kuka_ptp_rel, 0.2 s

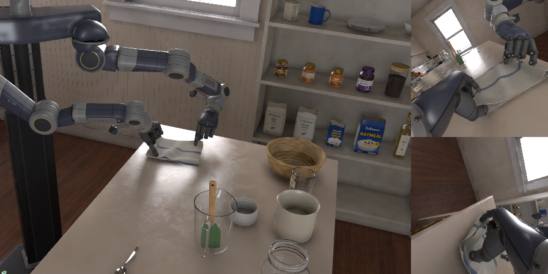R joints -71 58 12 35 28 -74 -108, 221 400 16, 19 38 -91, -93 38 -3, 51, tips 11 4 124, 19 96 124, 7 44 68, -10 41 60, -21 41 54. L joints 66 84 133 43 -93 -111 -142, 253 566 26, 17 -37 -91, -73 57 -37, 21, tips 15 -21 124, 15 -72 125, 6 -43 74, -10 -40 65, -22 -39 59. Torso joints 654. Camera 1602 -218 904, -75 46 -48, 48 87 7

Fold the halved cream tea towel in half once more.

R: PTP_REL {A1 0.01, A2 0.02, A3 0.01, A4 -0.05, A5 0.00, A6 0.01, A7 -0.02}
R: GRIP(45.0)
R: SET_index({index_x 3.1, index_y -9.4, index_z 1.0})
L: GRIP(26.2)
